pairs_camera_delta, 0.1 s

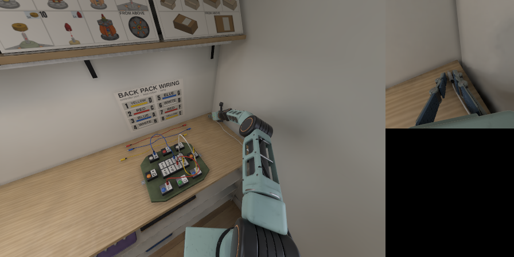R 159 -110 1106, -27 -7 96, 94 -22 25, 21. Head 2 42. Camera 683, 0 -74 -67

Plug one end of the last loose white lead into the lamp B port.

position x=+0 y=+1 z=+2 rotation rx=+0.2 ry=+0.1 rz=+0.0 | head pan=+0.0 tilt=-0.1
